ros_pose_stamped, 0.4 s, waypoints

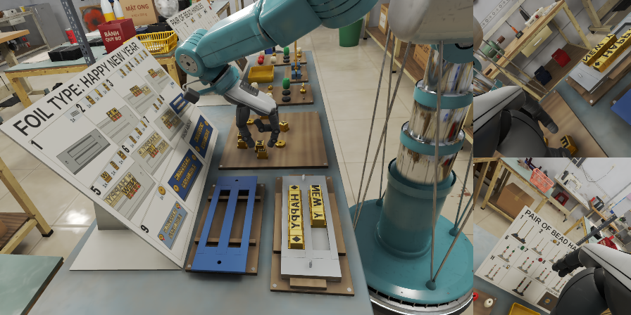R 464 -89 320, 0 0 -100, 100 0 0, 96, tips 15 -12 123, 21 106 124, 4 106 125. L 370 315 41, -1 0 -100, 97 23 -1, 14, tips 15 -26 124, 16 -67 125, 7 -44 74. Base. Camera 170 821 379, 38 -73 -56, -92 -38 -13
right_pose: {position: {x: 0.4639, y: -0.0892, z: 0.3197}, orientation: {x: -0.707, y: -0.707, z: 0.000, w: 0.000}}
right_gripper: {position: 0.0960}
right_thumb: {thumb_x: 0.0150, thumb_y: -0.0119, thumb_z: 0.1231}
right_index: {index_x: 0.0212, index_y: 0.1056, index_z: 0.1243}
right_middle: {middle_x: 0.0040, middle_y: 0.1062, middle_z: 0.1253}
left_pose: {position: {x: 0.3702, y: 0.3149, z: 0.0412}, orientation: {x: -0.622, y: -0.783, z: 0.004, w: 0.003}}
left_gripper: {position: 0.0141}
left_thumb: {thumb_x: 0.0151, thumb_y: -0.0263, thumb_z: 0.1244}
left_index: {index_x: 0.0155, index_y: -0.0671, index_z: 0.1251}
left_middle: {middle_x: 0.0066, middle_y: -0.0436, middle_z: 0.0740}
base: {forward: 0.0000, left: 0.0000, turn_left: 0.000}

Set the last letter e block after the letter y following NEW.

right_pose: {position: {x: 0.4639, y: -0.0891, z: 0.3199}, orientation: {x: -0.707, y: -0.707, z: 0.000, w: 0.000}}
left_pose: {position: {x: 0.3702, y: 0.3149, z: 0.0372}, orientation: {x: -0.622, y: -0.783, z: 0.003, w: 0.002}}
left_gripper: {position: 0.0145}
left_thumb: {thumb_x: 0.0158, thumb_y: -0.0258, thumb_z: 0.1244}
left_index: {index_x: 0.0154, index_y: -0.0672, index_z: 0.1251}
left_middle: {middle_x: 0.0065, middle_y: -0.0437, middle_z: 0.0733}
base: {forward: -0.0006, left: -0.0003, turn_left: 0.000}
